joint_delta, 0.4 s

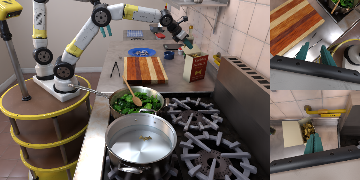R joints 38 28 -4 65 10 36 -20, 678 -667 260, 63 -35 -69, -49 -87 -1, 2. L joints -14 8 19 97 17 68 -71, 448 -138 286, -6 -48 -88, -99 13 -1, 39. Camera -427 -1225 624, 63 59 -50, 68 -73 0

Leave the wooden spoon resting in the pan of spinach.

R490597523382506497481504 L500500500500500501500500
